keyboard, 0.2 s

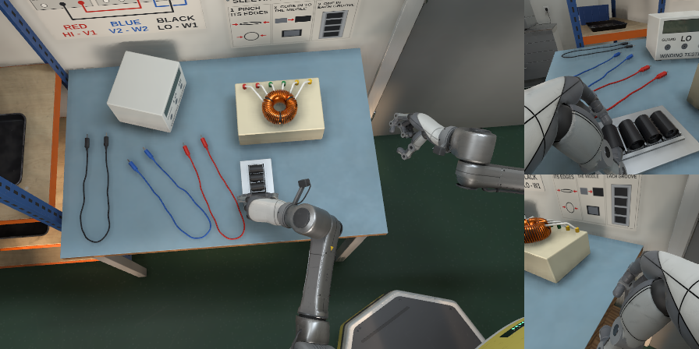R 333 1297 501, -55 82 -14, -24 0 97, 28, tips 15 20 122, 16 81 124, 7 47 80, -11 44 71. L -40 1365 369, -12 85 51, 99 9 8, 18, tips 16 -26 122, 18 -73 123, 7 -47 79, -11 -44 70. Base. Camera 1382, -2 95 30, 100 2 0

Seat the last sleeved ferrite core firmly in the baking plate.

R> x1 L> r1 z2 thumb 0 4 0 index -1 -3 0 ring 0 0 1
